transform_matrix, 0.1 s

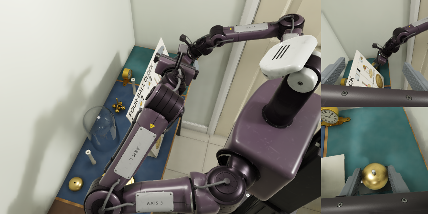R 586 -313 70, 64 18 -74, 26 -96 0, 50. L 401 -46 423, 42 -83 -36, -90 -34 -27, 110. Base. Camera 84 476 1017, 34 -45 -82, -80 -60 0
right matrix: 0.718 0.263 0.644 0.586 0.194 -0.965 0.177 -0.313 0.668 -0.002 -0.744 0.070; gripper: 0.050
left matrix: -0.105 -0.902 0.419 0.401 -0.439 -0.336 -0.834 -0.046 0.892 -0.272 -0.360 0.423; gripper: 0.110
base: 0.000 0.000 0.000

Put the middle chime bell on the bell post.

right matrix: 0.718 0.263 0.645 0.587 0.193 -0.965 0.178 -0.314 0.669 -0.003 -0.743 0.067; gripper: 0.068
left matrix: -0.105 -0.902 0.419 0.401 -0.438 -0.336 -0.834 -0.046 0.893 -0.271 -0.360 0.423
